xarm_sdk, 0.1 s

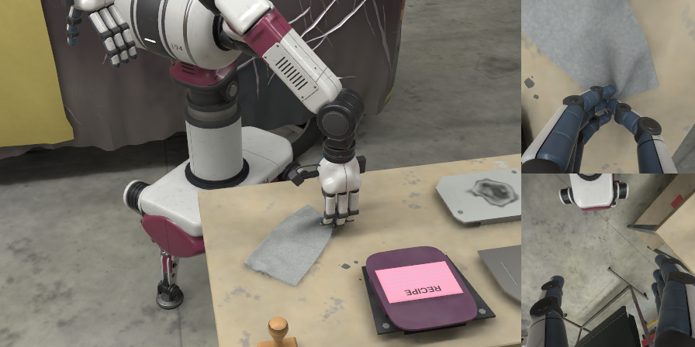R 454 78 294, 0 0 -100, 0 100 0, 126, tips 0 -75 145, 23 74 147, 0 74 147, -23 74 147. L 357 580 20, 0 0 -100, -64 -77 0, 0, tips 0 8 146, 23 3 145, 0 -9 148, -23 1 145. Camera 1199 1019 800, -66 -48 -58, -58 82 -2
right.set_servo_cartesian([453.7, 77.8, 294.1, 180.0, 0.0, 180.0])
right.set_gripper_position(850)
right.move_thumb(0.0, -75.3, 145.1)
right.move_index(23.0, 73.6, 146.7)
right.move_middle(0.0, 73.6, 146.7)
right.move_ring(-23.0, 73.6, 146.7)
left.set_servo_cartesian([357.4, 580.4, 20.4, 179.9, -0.2, -39.9])
left.set_gripper_position(0)
left.move_thumb(0.0, 8.2, 145.8)
left.move_index(23.0, 2.9, 145.5)
left.move_middle(0.0, -9.1, 147.8)
left.move_ring(-23.0, 0.8, 145.2)

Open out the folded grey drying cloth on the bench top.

right.set_servo_cartesian([454.0, 78.1, 294.0, 180.0, 0.0, 179.9])
left.set_servo_cartesian([358.3, 579.7, 24.9, 179.9, -0.2, -39.8])
left.move_thumb(0.0, -1.8, 141.6)
left.move_index(23.0, 2.5, 145.4)
left.move_middle(0.0, -0.5, 145.2)
left.move_ring(-23.0, 1.2, 145.0)
